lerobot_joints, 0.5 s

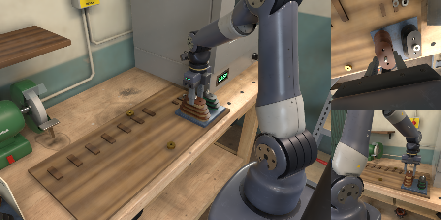R joints 24 27 94 0 58 -24, 435 -166 981, 0 0 -100, 1 -100 0, 43. Torso joints 516. Base. Camera -35 562 1536, 53 -62 -58, -76 -65 0
{"j1.pos": 23.8, "j2.pos": 27.4, "j3.pos": 94.4, "j4.pos": -0.1, "j5.pos": 58.2, "j6.pos": -24.1, "grip.pos": 39, "t1.pos": 515.5, "forward.pos": 0.0, "left.pos": 0.0, "turn_left.pos": 0.0}

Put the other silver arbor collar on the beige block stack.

{"j1.pos": 23.7, "j2.pos": 28.0, "j3.pos": 94.6, "j4.pos": -0.1, "j5.pos": 57.5, "j6.pos": -24.0, "grip.pos": 53, "t1.pos": 515.5, "forward.pos": 0.1, "left.pos": 0.0, "turn_left.pos": 0.0}
